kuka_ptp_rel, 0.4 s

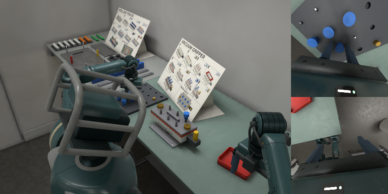R joints 125 59 -88 104 -63 115 -128, 376 -282 200, 0 0 -100, 0 -100 0, 110. L joints 123 69 -122 79 -79 91 -127, 464 495 36, 1 0 -100, 72 -69 0, 40. Torso joints 255. Base. Camera -160 -534 821, 48 69 -54, 82 -57 -1

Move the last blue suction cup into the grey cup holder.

R: PTP_REL {A1 -0.01, A2 -0.02, A3 0.00, A4 -0.05, A5 -0.01, A6 0.01, A7 -0.03}
L: PTP_REL {A1 5.89, A2 -3.99, A3 0.33, A4 -0.71, A5 3.07, A6 5.96, A7 2.87}
